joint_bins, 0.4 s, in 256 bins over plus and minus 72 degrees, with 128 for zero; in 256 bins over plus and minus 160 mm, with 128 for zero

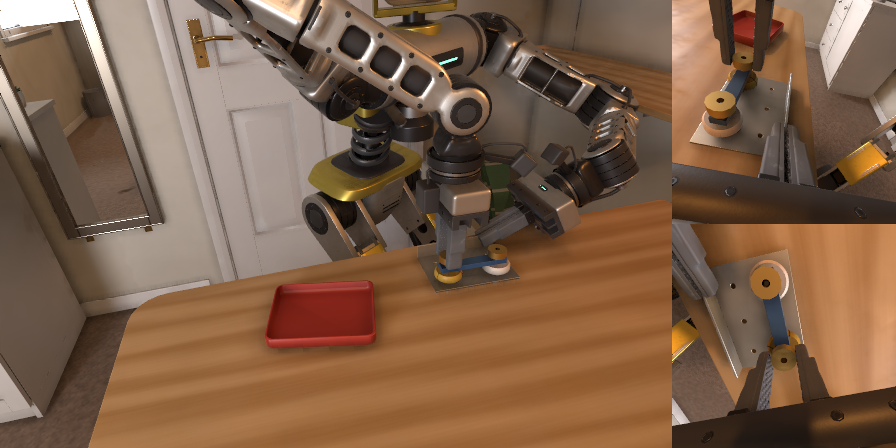R joints -24 133 15 131 -67 55 -9, 321 -271 827, -1 -1 -100, 84 -54 0, 25. L joints 64 11 -80 87 120 -57 113, 316 -164 802, -50 -74 -45, -83 56 0, 3. Torso joints 264. Base. Camera 612 -709 1189, -67 55 -51, 67 73 -9

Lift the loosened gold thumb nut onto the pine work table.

123 118 137 129 120 138 48 50 128 128 128 128 128 128 128 1 128 128 128 128
